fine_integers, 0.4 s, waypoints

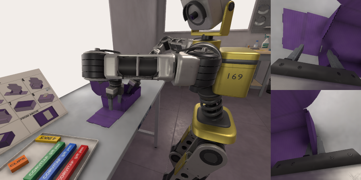R 503 -170 24, 49 0 -87, 0 -100 0, 9. L 455 88 57, 10 1 -99, 1 -100 0, 80. Base. Camera 49 643 438, 41 -82 -40, -90 -43 -3
50309,-17042,2358,30395,62,7879,920,45526,8754,5719,-31323,-145,-1616,7991,0,0,0

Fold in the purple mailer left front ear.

50321,-17050,688,30366,32,8179,141,44209,6617,6184,-31332,-142,-1620,8332,2,3,1
